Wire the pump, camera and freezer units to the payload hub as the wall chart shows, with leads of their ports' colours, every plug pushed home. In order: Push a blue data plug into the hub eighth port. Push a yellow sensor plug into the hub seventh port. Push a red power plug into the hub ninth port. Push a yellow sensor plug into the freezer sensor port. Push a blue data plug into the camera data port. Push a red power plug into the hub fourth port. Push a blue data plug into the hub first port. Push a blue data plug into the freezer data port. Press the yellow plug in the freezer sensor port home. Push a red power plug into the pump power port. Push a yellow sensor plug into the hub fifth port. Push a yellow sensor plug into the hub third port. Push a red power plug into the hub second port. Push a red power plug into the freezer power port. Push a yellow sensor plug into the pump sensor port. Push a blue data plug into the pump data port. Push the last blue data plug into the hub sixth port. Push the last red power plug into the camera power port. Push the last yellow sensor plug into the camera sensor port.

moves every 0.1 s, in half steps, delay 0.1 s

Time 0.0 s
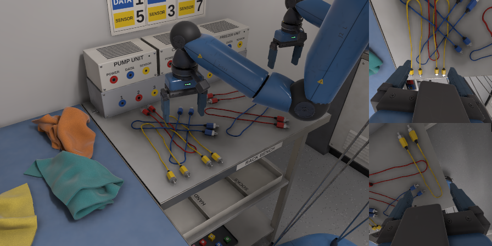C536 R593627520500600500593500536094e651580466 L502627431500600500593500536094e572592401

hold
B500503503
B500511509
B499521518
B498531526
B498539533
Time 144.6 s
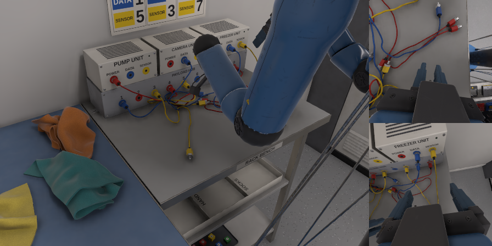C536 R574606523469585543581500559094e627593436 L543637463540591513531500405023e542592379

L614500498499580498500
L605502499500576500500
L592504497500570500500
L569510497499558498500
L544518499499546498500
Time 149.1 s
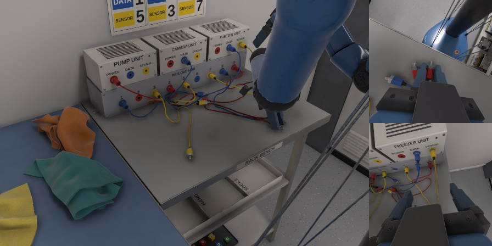C536 R574606523469585543581500559094e627593436 L581655461533591473438500422023e553585399

L491502505
L496500505
hold
hold
L500500500500500500477
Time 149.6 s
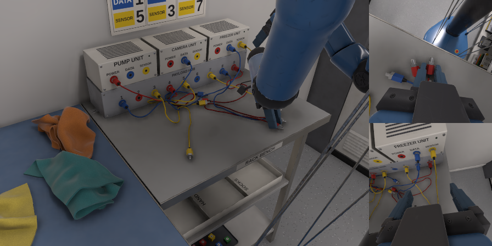C536 R574606523469585543581500559094e627593436 L580655462533590473438500422023e552584400

hold
hold
hold
hold
hold
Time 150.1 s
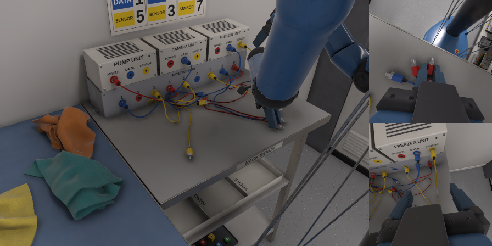C536 R574606523469585543581500559094e627593436 L580655462533590473438500422018e552584400

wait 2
L499474498
L494444499500496500500
L481422500500474500500
L468408501500450500500
L454404502499440498500
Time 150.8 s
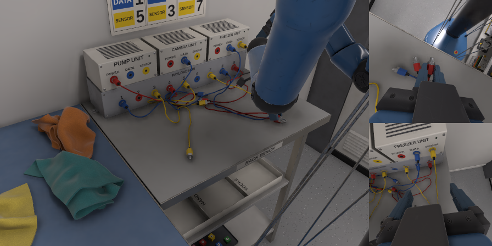C536 R574606523468585543581500559094e627593436 L578645462535591477445500417018e551586396

L443410502499436498500
L425432500497434499500
L410456499497434499500
L396478498500432500500
L390492497500432500500
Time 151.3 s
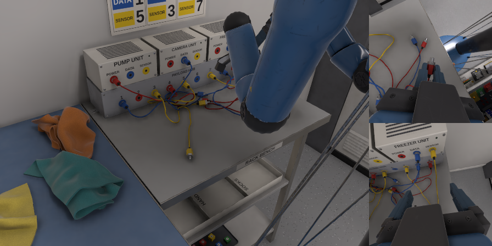C536 R574606523468585543581500559094e627593436 L562625463542591498496500400018e544590385

L386498495498432501500
L386498495498432501500
L387500497500430500500
L386500498501430502500
L387500497499430503500
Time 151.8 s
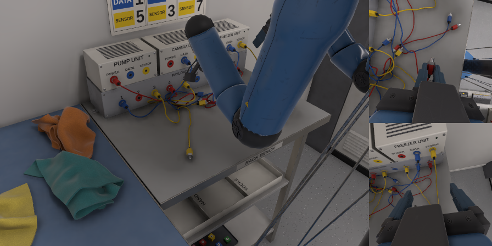C536 R574606523468585543581500559094e627593436 L528622462534590527563499423018e540592376

L386498498498430501500
L386498498498430501500
L386498502499432503500
L389498514501432502500
L394500530501430502500
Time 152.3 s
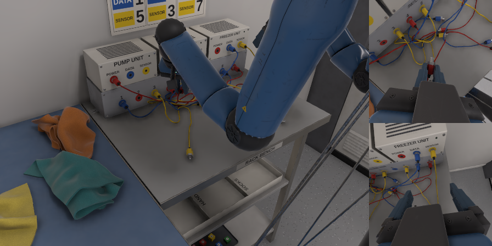C536 R574606523468585543581500559094e627593436 L497622461510591541598499478018e536592375

L406502549499434503500
L419502559499440503500
L435504554499448503500
L448508546500456500500
L465524531500462500500
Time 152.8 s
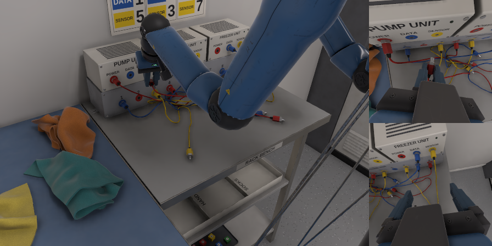C536 R574606523469585543581500559094e627593436 L473623473485591539593500536018e527587387

L481542519501466502500
L492562510501478502500
L495574508501490502500
L497572507
L499558506
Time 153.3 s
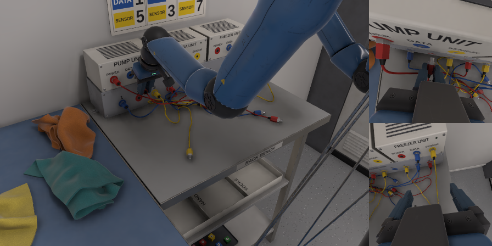C536 R574606523469585543581500559094e627593436 L467637479475591534581500559018e525585392

L499542503
L503528501
L502514499
L502506499
hold
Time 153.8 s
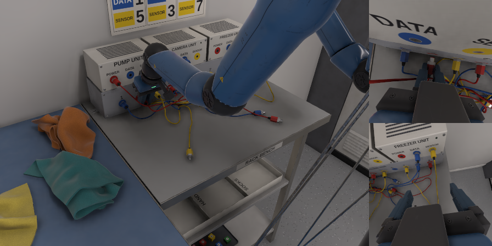C536 R574606523469585543581500559094e627593436 L466647480475590535581500559018e525584393

hold
L498502504499500498500
L494502509
L493502511
L493502511
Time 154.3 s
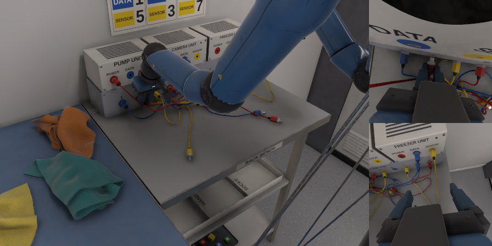C536 R574606523469585543581500559094e627593436 L465647481475591534581500559018e524583394

L490500514
L487498520501500502500
L482500528504500502500
L480498529505502504500
L482498528
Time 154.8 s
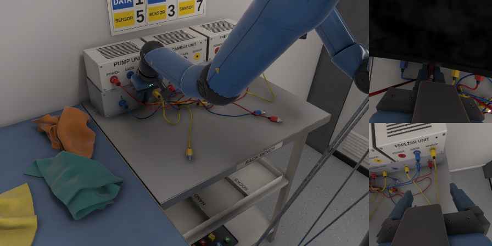C536 R574605522468585543581500559094e627593436 L464647483475591534581500559018e521580398

L487498520504500502500
L493500511504500502500
L499502503503500501500
L501502502
hold
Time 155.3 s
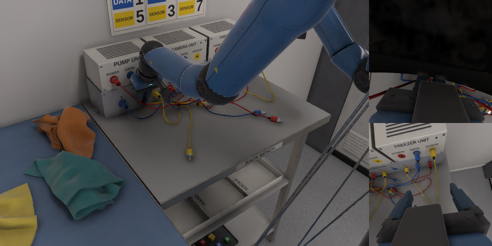C536 R574606523469585543581500559094e627593436 L463647483475591534580500559018e521581398

hold
L500498500500500500500
hold
hold
hold
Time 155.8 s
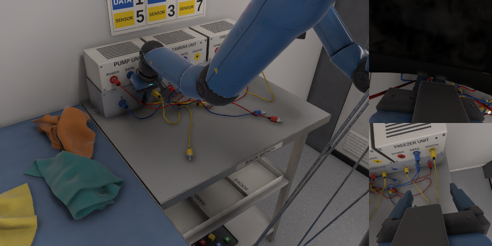C536 R574606523469585543581500559094e627593436 L463647483475591533580500559018e522581398

L502498499500500500511
hold
hold
hold
hold
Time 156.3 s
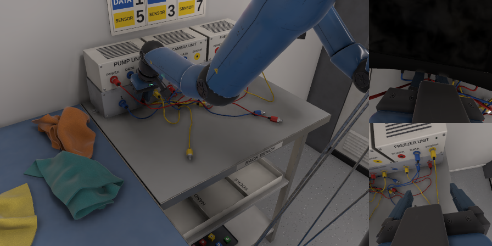C536 R574606523469585543581500559094e627593436 L464647483475591533580500560029e522581397

L504480495
L512454488500502500500
L523436481500506500500
L532430476499512498497
L536438478495524496500
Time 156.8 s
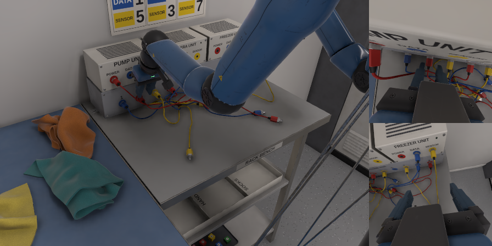C536 R574606523469585543581500559094e627593436 L466638481476591534582500558029e524584394

L536450482490538495500
L549462491485550495500
L566468497482560494500
L582478503481568495500
L592488509479574496500
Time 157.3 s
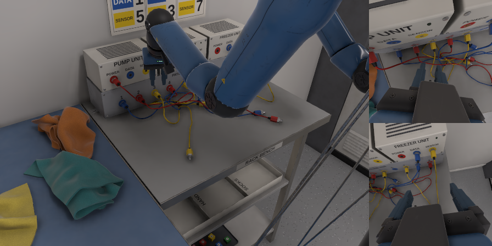C536 R574606523469585543581500559094e627593436 L482624477494595530599501516026e526585392

L597496513478574499500
L597500516480574503500
L591508522481574507500
L585514527482572509500
L578520532485566509500
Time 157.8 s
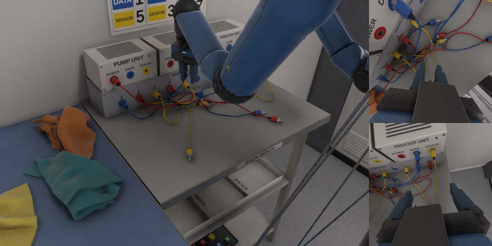C536 R574606523469585543581500559094e627593436 L508625482505599510585501447026e531582401

L569526535487562510500
L556524534490554511500
L545518527494544509500
L536514520497528507500
L526512515499512503500
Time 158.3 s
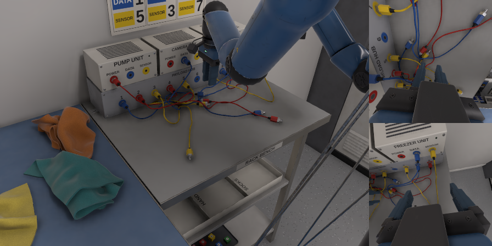C536 R574606523469585543581500559094e627593436 L524631490498600498548499412026e538576412

L514506508
hold
hold
R479510478496490498460 L487484482
R457520456494478494460 L471468464500496500500
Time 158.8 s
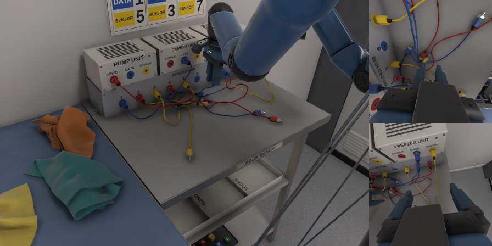C536 R573606523468585542580500560094e627593436 L526632491497600498545499411026e540574414

R439528439492464491460 L453464447500490500500
R426534430488454488500 L440468433500486500500
R420542432488448484460 L437480433500486500500
R419550437490446483460 L439492439500488500500
R419562449490448483464 L447496448498490501500
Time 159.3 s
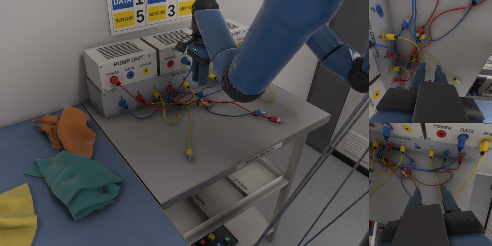C536 R554616505466592521550499587042e623593436 L512624475497600499554500416026e536582403

R420568462491448482500 L458496458498490501500
R427568472494450483500 L469498469
R435566482496456486500 L479500478
R445560491498468489500 L490500487
R458550497500478493500 L497498495
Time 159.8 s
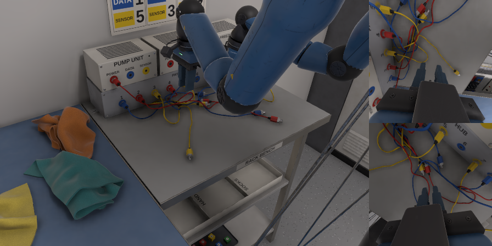C536 R534635497477597501506500600013e609588444 L503624466497600498559500419026e533585396

R471536502
R480524503
R491512501500500500500
hold
hold
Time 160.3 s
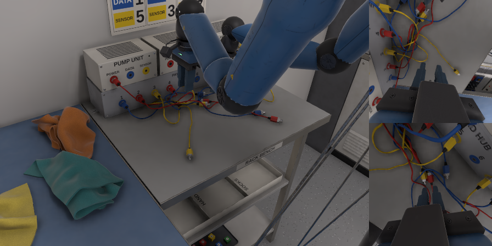C536 R528642497480598499499500600013e602585447 L503623466497600498559500419026e533585395

R501500502
hold
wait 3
L499498503
hold
L500500500
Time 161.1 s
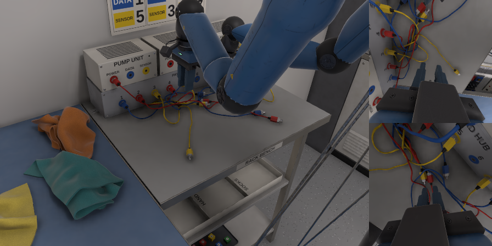C536 R528642497480598500499500600013e602585447 L502623466497600498559500419026e533585396

hold
hold
R501518502502498492500
R504536502501496483500
R504536502499498484500
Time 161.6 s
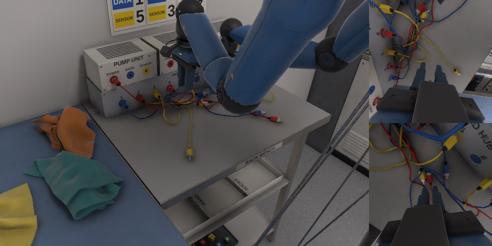C536 R528645497484599500498500600013e601584448 L502623466497600498559500419026e533585396

R504528502501498490500
R503516501
hold
R502498499500500500500
hold
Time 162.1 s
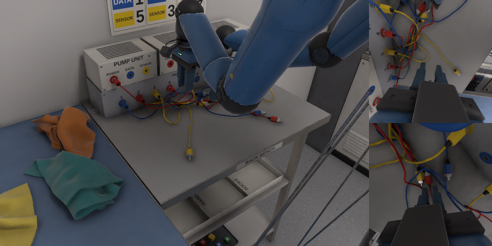C536 R528651498490600500497500600013e597582450 L502623466497600498559500419026e533585396

hold
R500504500
R500510500499500498500
R500510500
R500510500
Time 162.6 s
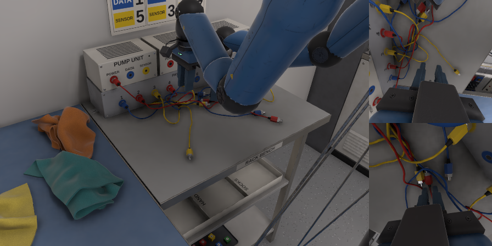C536 R529652498491600499497500600013e597582450 L502623466497600498559500419026e533585396

R502510499
R500510500
R500510500
R500510500
hold
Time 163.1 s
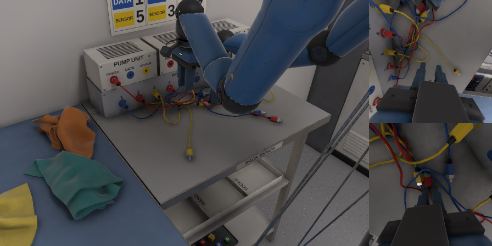C536 R529655497491600499497500600013e596581451 L502623466497600498559500419026e533585396

hold
R499500498500500500486
hold
hold
hold
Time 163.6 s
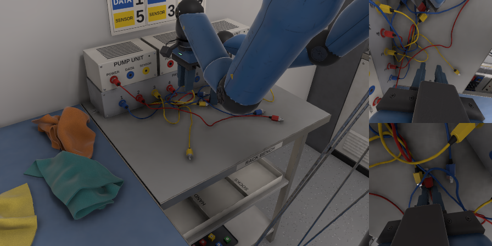C536 R529656497491600499497500600013e596581451 L502623466497600498559500419026e533585396

hold
hold
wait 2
R510498505500494504500
R519496512500488507500
R524496516500482507500
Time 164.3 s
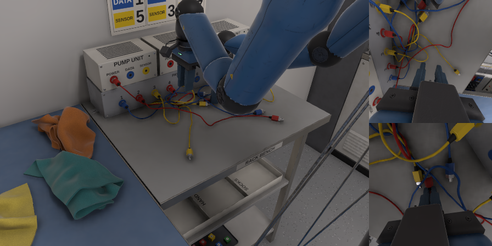C536 R530655498489599499494500600006e597581450 L502623466497600498559500419026e533585396

R526498519500474507500
R522500517499472506500
R518500515500474504500
R515498512499478503500
R512500509498484501500
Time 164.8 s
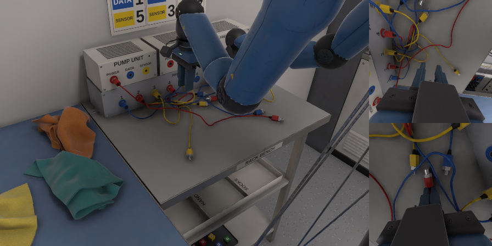C536 R535655502485599496473500596006e602583451 L502623466497600498559500419026e533585396

R509500506498488501500
R508500505501490502518
R504498502501494502500
hold
hold
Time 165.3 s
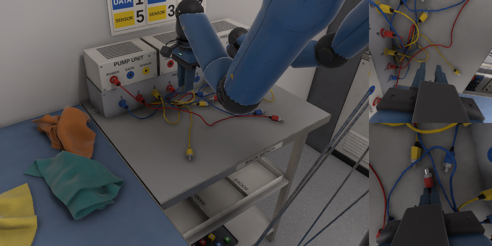C536 R538655504484598493462500592006e603583453 L502623466497600498559500419026e533585396

hold
hold
hold
hold
R501500497498512501500
R501502494499524503500
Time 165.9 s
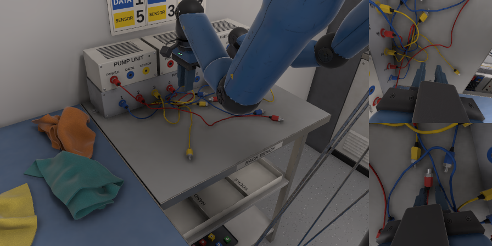C536 R538655504484598494463500593024e603583453 L502623466497600498559500419026e533585396

R499502491499530503500
R494502490499532506500
R484502493499520503500
R478502495500506500500
R477500498
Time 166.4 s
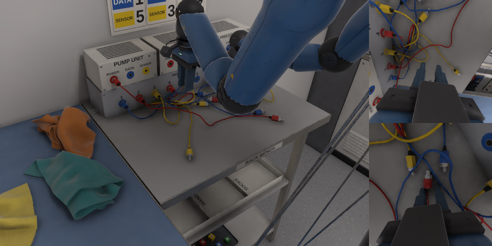C536 R536656502480598497485500599024e605585450 L502623466497600498559500419026e533585396

R482502497
R486500499
R490498499
hold
hold
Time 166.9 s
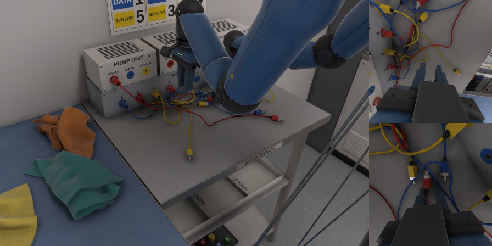C536 R531656502480598497485500599024e602583451 L502623466497600498559500419026e533585396

R500500500500500500475
hold
hold
hold
hold
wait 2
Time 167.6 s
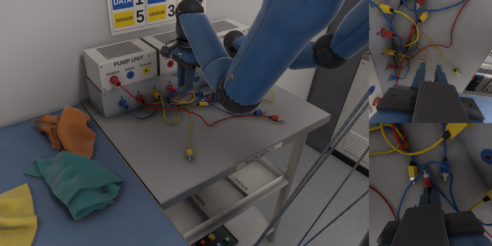C536 R531656502480598497485500599006e601583451 L502623466497600498559500419026e533585396

hold
R513500499
R527498498
R533498496
R536498497
R532498499
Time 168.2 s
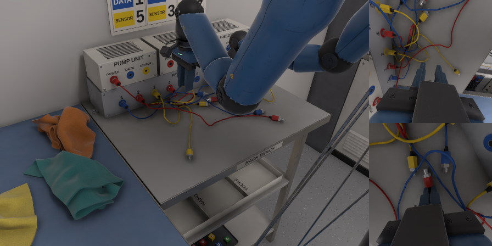C536 R537656501480598497485500599006e605585449 L502623466497600498559500419026e533585396

R527500498
R518500498
R513500499500500500529
hold
hold
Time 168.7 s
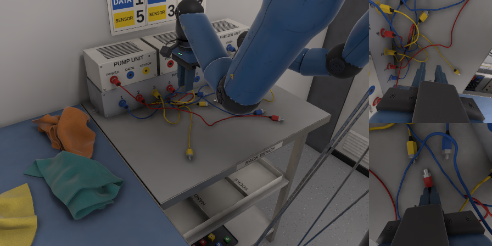C536 R542656501480598497485500599006e610588446 L502623466497600498559500419026e533585396

hold
hold
hold
hold
hold
R496498493500512504500
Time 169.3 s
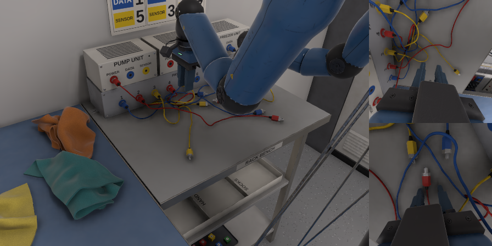C536 R542656501480598497485500599035e610588446 L502623466497600498559500419026e533585396

R488498488498520508500
R481500488498518508500
R477498493500512504500
R477500498
R479500501
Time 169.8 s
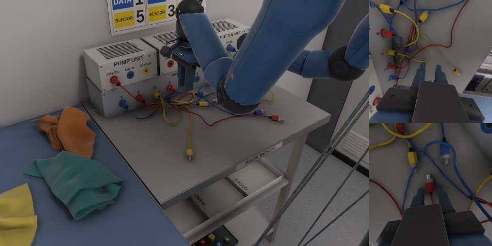C536 R538656499475597499498500600035e611588444 L502623466497600498559500419026e533585396

R486500499
R490500499
R494500499
hold
hold
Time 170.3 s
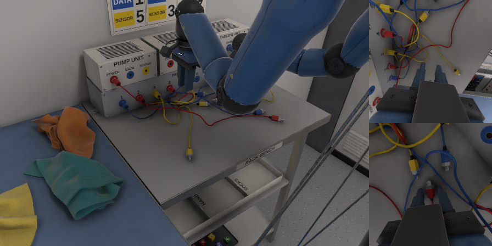C536 R535656499475597499498500600035e608587446 L502623466497600498559500419026e533585396

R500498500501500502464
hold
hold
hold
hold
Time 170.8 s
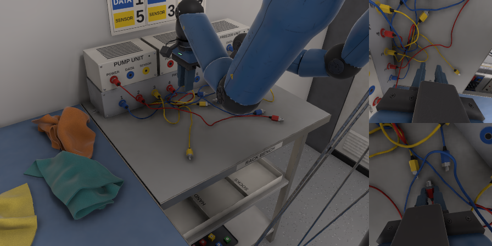C536 R535656499474597500498500600018e609587445 L502623466497600498559500419026e533585396

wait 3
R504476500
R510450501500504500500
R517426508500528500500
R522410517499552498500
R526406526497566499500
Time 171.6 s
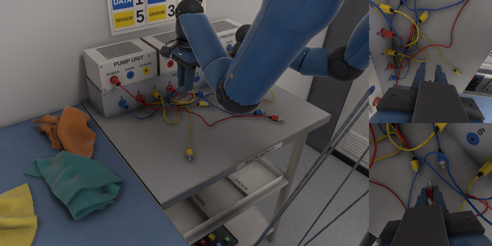C536 R536648499474597501503500600018e611589444 L502623466497600498559500419026e533585396

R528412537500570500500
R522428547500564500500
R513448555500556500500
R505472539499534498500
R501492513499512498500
